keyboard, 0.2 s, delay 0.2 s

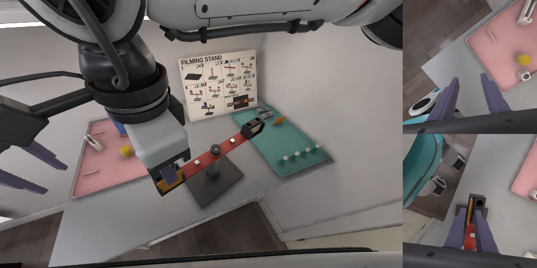R -68 255 124, 0 100 0, -57 0 82, 18. L -352 297 133, 0 100 0, 14 0 99, 45. Base. Head -3 48. Camera 1353, 0 74 67, 100 0 0

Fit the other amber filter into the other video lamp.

R> d8 r3 w8 e1
